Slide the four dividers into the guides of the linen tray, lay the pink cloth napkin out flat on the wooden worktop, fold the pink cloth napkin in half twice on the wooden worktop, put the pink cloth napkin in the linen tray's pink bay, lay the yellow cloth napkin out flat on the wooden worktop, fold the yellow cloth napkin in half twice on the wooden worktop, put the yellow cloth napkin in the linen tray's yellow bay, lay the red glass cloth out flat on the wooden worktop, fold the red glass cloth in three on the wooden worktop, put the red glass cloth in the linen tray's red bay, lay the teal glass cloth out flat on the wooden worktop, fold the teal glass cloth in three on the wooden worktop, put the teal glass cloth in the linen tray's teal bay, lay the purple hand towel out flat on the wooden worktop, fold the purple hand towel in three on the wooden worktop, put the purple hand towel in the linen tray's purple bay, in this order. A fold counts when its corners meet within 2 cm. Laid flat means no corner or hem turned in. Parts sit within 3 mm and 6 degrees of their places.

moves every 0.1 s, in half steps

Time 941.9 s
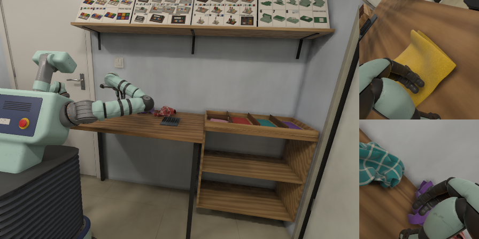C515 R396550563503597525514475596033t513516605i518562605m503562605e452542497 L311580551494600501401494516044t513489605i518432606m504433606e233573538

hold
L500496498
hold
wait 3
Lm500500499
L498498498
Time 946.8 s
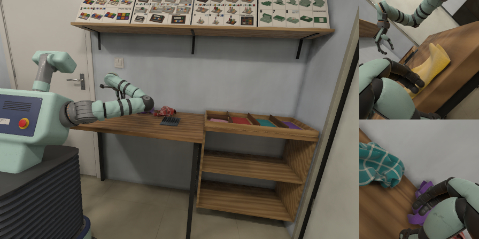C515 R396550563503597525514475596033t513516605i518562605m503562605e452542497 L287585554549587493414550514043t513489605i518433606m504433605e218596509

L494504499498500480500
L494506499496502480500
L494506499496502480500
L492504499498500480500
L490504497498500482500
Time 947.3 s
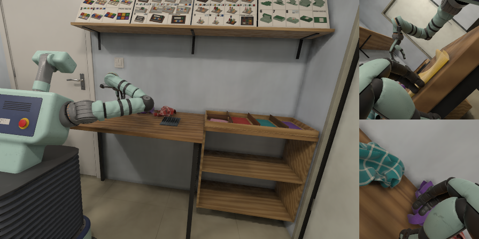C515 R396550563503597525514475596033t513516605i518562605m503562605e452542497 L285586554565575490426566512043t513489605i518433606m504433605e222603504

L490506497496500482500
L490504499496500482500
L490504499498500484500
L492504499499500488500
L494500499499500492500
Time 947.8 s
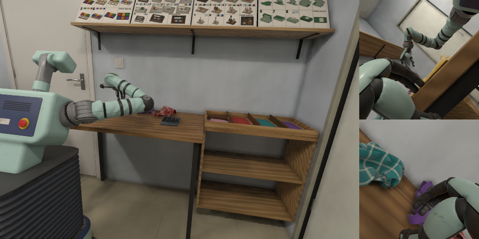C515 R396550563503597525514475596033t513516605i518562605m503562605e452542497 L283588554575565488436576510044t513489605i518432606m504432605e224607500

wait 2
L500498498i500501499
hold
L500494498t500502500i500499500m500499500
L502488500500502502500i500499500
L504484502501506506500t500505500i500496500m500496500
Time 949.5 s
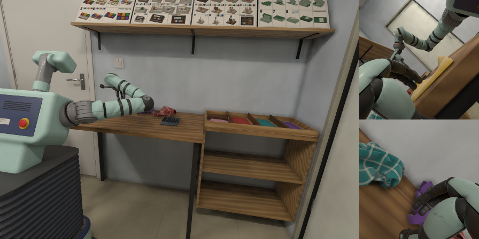C515 R396550563504597525514475596033t513516605i518562605m503562605e452542497 L290585555569570482432571518060t512497605i518424605m503424605e225604508

hold
hold
hold
L502498498500502502500
hold
L500500498
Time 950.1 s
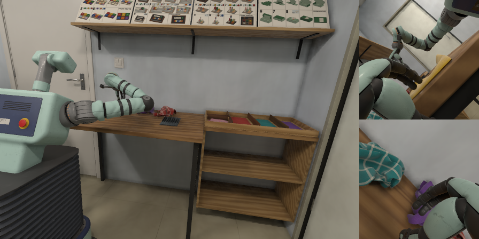C515 R396550563503597525514475596033t513516605i518562605m503562605e452542497 L290586555568571481432571518060t512497605i518424605m503424605e225604508

L500502498
hold
L500500498
L500500498502500500500
L502500498
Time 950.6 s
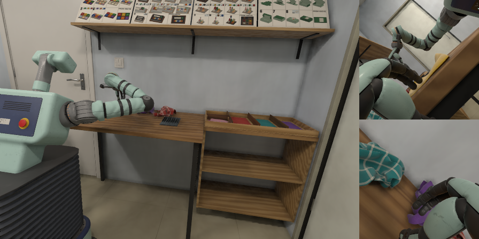C515 R396550563503597525514475596033t513516605i518562605m503562605e452542497 L290587555568571482432571519061t512497605i518424605m503424605e225604508

L502500498
L502502500
hold
L502502498
L500498498
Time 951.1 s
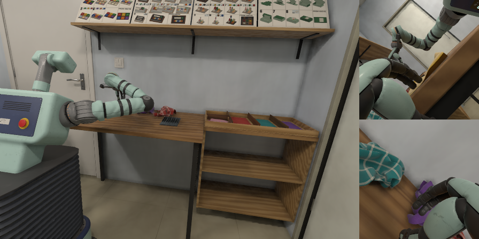C515 R396550563503597525514475596033t513516605i518562605m503562605e452542497 L290588555568571482432571519062t512497605i518423605m503423605e226605508

L500496498m500501500
hold
Li499502501
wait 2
Lm500502500
Li500502500
L498498498
L496498498
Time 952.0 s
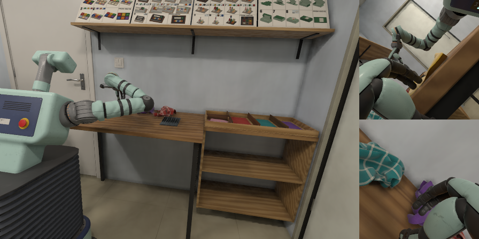C515 R396550563503597525514475596033t513516605i518562605m503562605e452542497 L290588555568571482432571519061t512497605i517423606m503423605e225604508

L492498501
L490498501
L488498499i501503500
L488500499
L490500499
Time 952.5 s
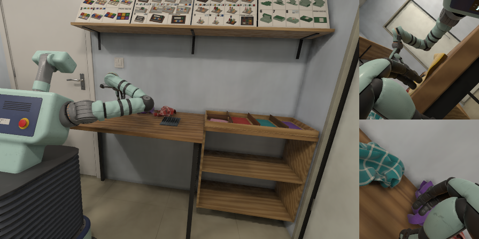C515 R396550563503597525514475596033t513516605i518562605m503562605e452542497 L287588555568571482432571519061t512497605i518423605m503423605e224603507

L490498499
L488498501
L488500501
L490500499
L490498499
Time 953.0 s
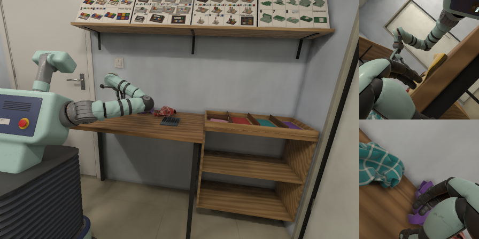C515 R396550563503597525514475596033t513516605i518562605m503562605e452542497 L284588556568571482432571519061t512497605i518423605m504423605e222602507

L490500499i499503500
L490502501
L494500501500498500500
hold
L500500498m500503500
hold
L500498498500500500500t500499500m500504500
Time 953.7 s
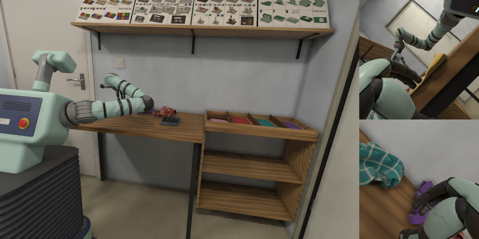C515 R396550563503597525514475596033t513516605i518562605m503562605e452542497 L282588556569570482432571518062t512497605i517423605m503423605e221602506

Lt501496500i500505500m500502500e521514508
L502498498t500499500i500504500m500502500e540528511
L506498499498500500500i500502500m500501500e540526511
L506496499t500494500i500506501m500503500e531518510
Lt500499500i500504501m500502500e519510508
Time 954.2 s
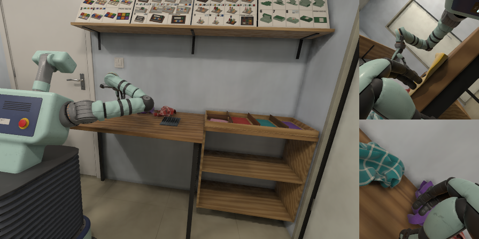C515 R396550563503597525514475596033t513516605i518562605m503562605e452542497 L283588556569570481432572517057t513495605i517425605m503424605e229607508

L502498498500500500500t500496500i500506500m500505500
Lt500497500i500504500m500505500
Li500505500m500505500
Li501500500m500505500
Lt500498500i500503500m500501500
Lt500490499i500508500m500504500
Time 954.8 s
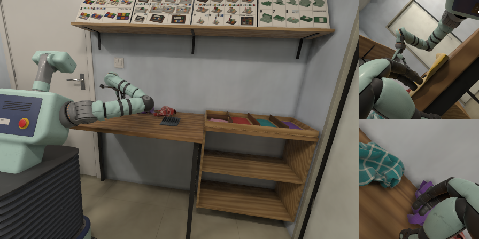C515 R396550563503597525514475596033t513516605i518562605m503562605e452542497 L283588556569570481432572517051t513490605i518427605m504426605e229607508

Lt500496500i500506500m500501500
Lt500497500i500501500m500501500
Lt500497500m499500500
Lm499500500
Lt500497500i500501500m500501500
Lt500497500m500501500
Lt500497500
Lt500497500m500501500
Lt500497500
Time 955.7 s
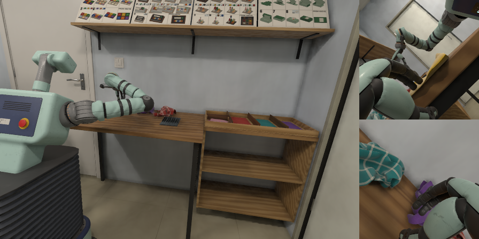C515 R396550563503597525514475596033t513516605i518562605m503562605e452542497 L283588556569570481432572517040t513478604i518426605m503425605e229607508

Lm500501500
Lt500498500
Lt500497500
hold
Lt499497500m500501500
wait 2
Lt500498500
Lt500497500
hold
Lt500497500
Lt500497500
hold
Lt500497500
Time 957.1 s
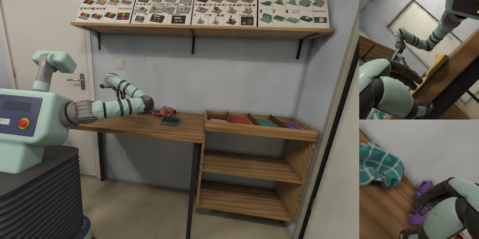C515 R396550563503597525514475596033t513516605i518562605m503562605e452542497 L283588556569570481432572517030t513468605i518426605m504425605e229607508

Lt500497500
Lt500497500
Lt500497500
Lt500497500
Lt500496500
Lt500496500
Lt500495500
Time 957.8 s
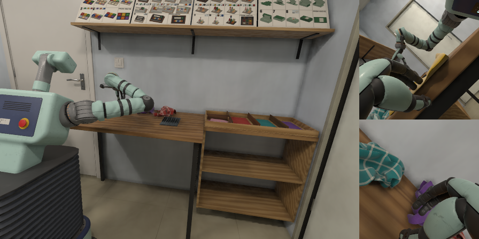C515 R396550563503597525514475596033t513516605i518562605m503562605e452542497 L283588556569570481432572517025t513463605i518426605m504425605e229607508

Lt500496498i500504500m500502500
Lt501489496i500511500m500506500
Lt500499500i500506500m500505500
Li500501500m500505500
Lm500505500
hold
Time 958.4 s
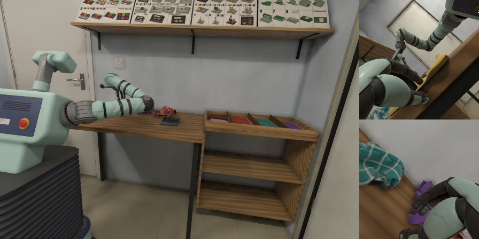C515 R396550563503597525514475596033t513516605i518562605m503562605e452542497 L283587556569570481433572517020t513459604i518427605m504427605e229607508

Lt501493498i499506501m500503500
Lt500499500i500504500m500500499
Lt500501500i500506500m500501500
Lt500498500i500503500m500502500
Lt501490496i499508500m500505500
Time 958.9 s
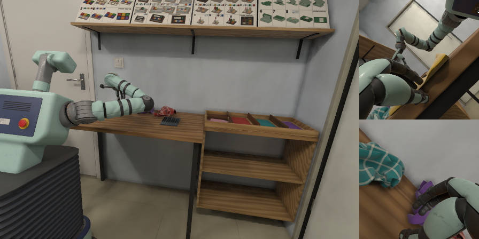C515 R396550563503597525514475596033t513516605i518562605m503562605e452542497 L283588556569570481433572517018t513457604i518427605m504426605e229607508

Lt502482492i499513499m500508499
Lt502484492i499514499m500508499
Lt502490494i500514499
Lt501493496m500507499
Lt501495497
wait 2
L500502498
hold
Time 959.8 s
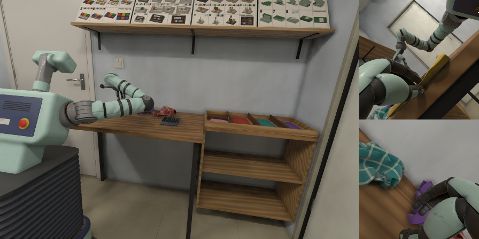C515 R396550563503597525514475596033t513516605i518562605m503562605e452543497 L283587556570569481433572517004t514446599i518429605m504428605e229607508

L500500498e490492499
L500498496e488490499
L500496496e500498502
L502496498502500500500i500513499m500506500e511506507
L502498498e511504507
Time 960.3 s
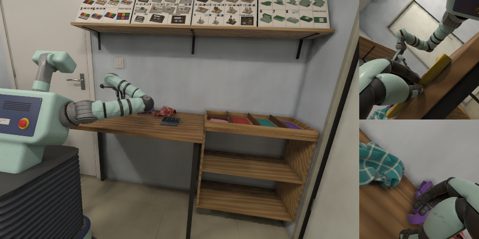C515 R396550563503597525514475596033t513516605i518562605m503562605e452543497 L283586556570569482433572517000t514445598i518432605m504432605e229607508

L500496498e507500505
L500496498m500505499e505498505
L500496498i499511498e503500506
L502494498500502502500m500504499e503498506
L502492498
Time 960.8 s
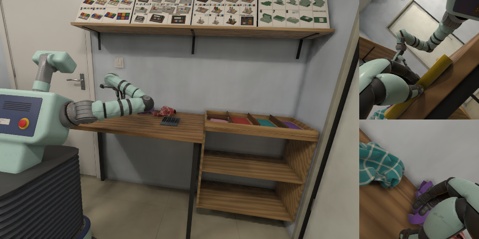C515 R396550563503597525514475596033t513516605i518562605m503562605e452542497 L284585556569570481433572518000t514445598i518435605m504435604e229607509

L502492496
L502494496
L502492498
L502492498
L502492496502500502500
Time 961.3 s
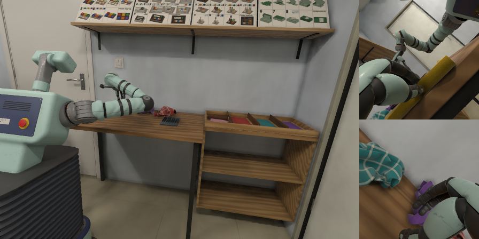C515 R396550563504597525514475596033t513516605i518562605m503562605e452542497 L284584555569570481432571518000t514444598i517435605m504436604e229606509

L500492496
L500492498
hold
L500494498
L500492498
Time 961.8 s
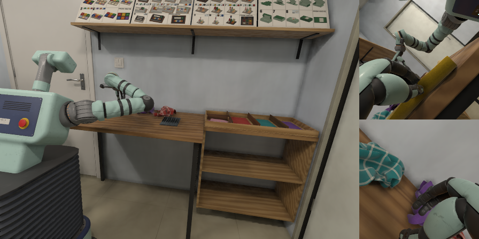C515 R396550563503597525514475596033t513516605i518562605m503562605e452542497 L284583555568571482432571519000t514444598i517435605m504436604e229606509

hold
hold
hold
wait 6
L502486498501500506500
L504474498501498510500
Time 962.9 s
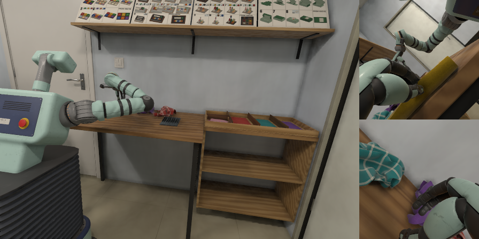C515 R396550563504597525514475596033t513516605i518562605m503562605e452542497 L284582555567572482431569519000t514444598i517435605m504436604e228605510

L508466499504498514500
L510460499504498518500
L510458499504498518500
L514458498506498517500
L518458498504498520500
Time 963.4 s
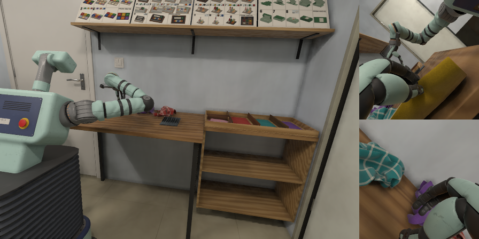C515 R396550563504597525514475596033t513516605i518562605m503562605e452542497 L286573555557581486421558520000t514444598i517435605m504436604e224595517

L520458498504496520500
L522458499506496519500
L524458499506496517500
L524460497504496518500
L524460499504496520500i500510498
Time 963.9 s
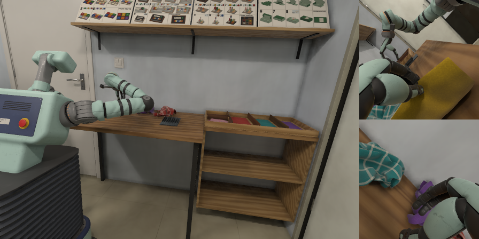C515 R396550563504597525514475596033t513516605i518562605m503562605e452542497 L292562556539592491410540519000t514444598i517435605m504436604e223581527

L526460501504496520500e513450539
L526462501504496518500
L527464505504496516500
L529464507504496516500
L529466507504496516500
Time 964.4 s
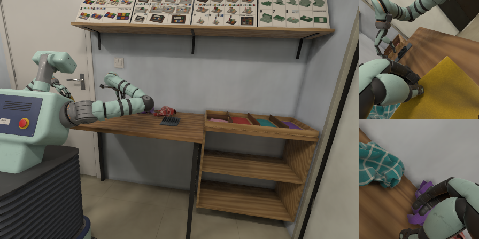C515 R396550563504597525514475596033t513516605i518562605m503562605e452542497 L299553557522598495404522517000t514444598i518435605m504437604e226566536

L527468507504496516500
L525468505504496516500
L525466505504496514500
L521470506503498512500
L517476504503498508500
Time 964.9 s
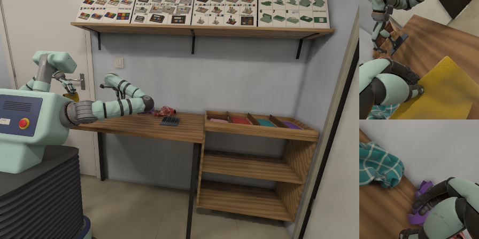C515 R396550563504597525514475596033t513516605i518562605m503562605e452542497 L306545560507600498401507515000t514444598i518435605m504437604e233552543

L508484501502498504500
L502492498
hold
hold
hold
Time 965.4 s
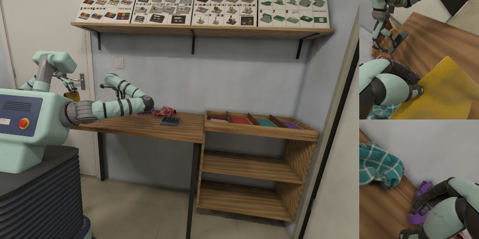C515 R396550563503597525514475596033t513516605i518562605m503562605e452542497 L307543560505600499401505514000t514444598i518435605m504437604e234550544

hold
hold
hold
hold
hold
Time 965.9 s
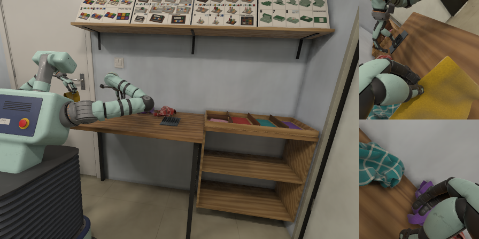C515 R396550563503597525514475596033t513516605i518562605m503562605e452542497 L307543560505600499401505514000t514444598i518435605m504437604e234550544

R487492492498498500500 L500494498
R474486483496494500500 L500492498500500502500
R463480476494490499500 L500488498
R454476471492488499500 L500482498500500502500
R448476470490488501500 L500480498500498504500
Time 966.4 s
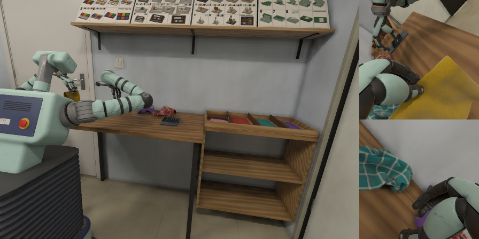C515 R388547559503598520507479598033t513516605i518562605m503562605e449538500 L307541560504600499401504514000t514444598i518435605m504437604e235547544

R448476472490488501500 L500480498
R448476470490486499500 L500480498500498502500
R448474468490486499500 L500480496502500504500
R448474470490486501500 L500480496502500504500
R448474472490486501500 L500480498
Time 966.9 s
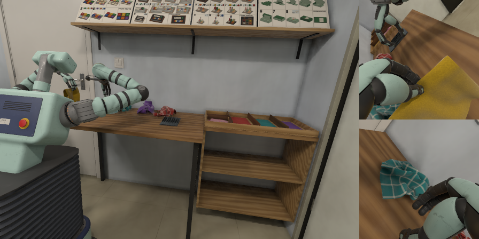C515 R374541551501599511495489599033t513516605i518562605m503562605e442529507 L307536560500600500401500513000t514444598i518435605m504437604e236542544

R448476472492488499500 L502482498500498502500
R448476470492488501500e465480528 L502482498500498504500
R450476468490486501500 L500480498
R452478470490486501500 L500482500500500502500
R461480477492490501500 L502484498
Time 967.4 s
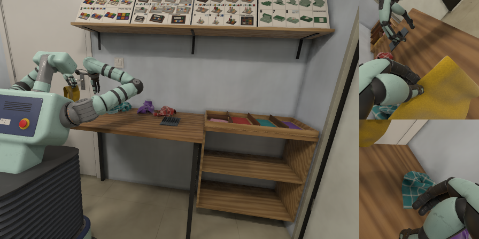C515 R359536543500600502483498598033t513516605i518562605m503562605e432520513 L307532561498600500401498512000t514444598i518435605m504437604e238537544

R472486481496494500500 L502488496500498502500
R485492490498496500500
hold
hold
hold
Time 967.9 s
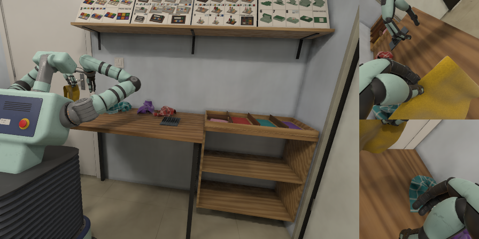C515 R356534541500600500480500598033t513516605i518562605m503562605e429518514 L307531560497600500401497511000t514444598i518435605m504437604e238536544

R500496496
B500499500
B500495500
L502496498 B500490500
B500486500
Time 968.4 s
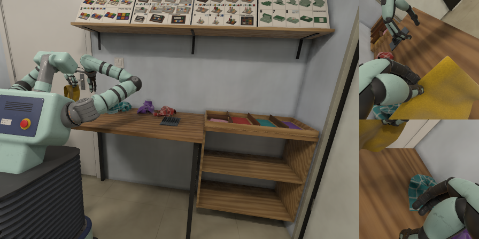C515 R357534540500600500480500598033t513516605i518562605m503562605e431518514 L309531560497600500401497511000t514444598i518435605m504437604e240536544

B500481500
B500477500
B500472500
B500467500
B500463500
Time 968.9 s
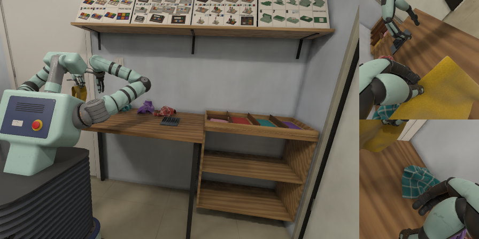C515 R373534538500600500480500598033t513516605i518562605m503562605e445518512 L325531558497600500401497511000t514444598i518435605m504437604e254536542

B500460500
B501456500
B501452500
B500448500
B500445499
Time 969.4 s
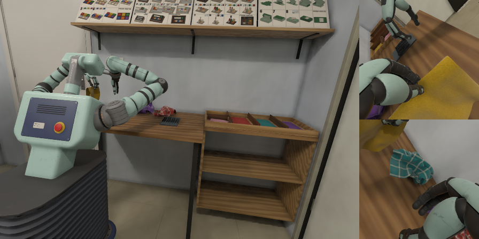C515 R399534534500600500480500598033t513516605i518562605m503562605e470518508 L351531554497600500401497511000t514444598i518435605m504437604e279536538

R503496496 B500442499
B500439500
B501436500
B501434500
B500432500
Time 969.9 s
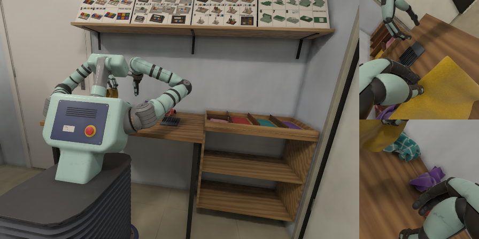C515 R430534530500600500480500598033t513516605i518562605m503562605e504518503 L382531550497600500401497511000t514444598i518435605m504437604e313536534

B500430500
B500429500
B500428500
B501427500
B501426500
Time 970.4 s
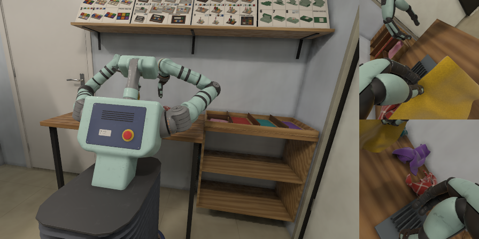C515 R469534524500600500480500598033t513516605i518562605m503562605e543518497 L421531544497600500401497511000t514444598i518435605m504437604e352536528

B500426500
B500427500
B500427499
B500427500
B501428500
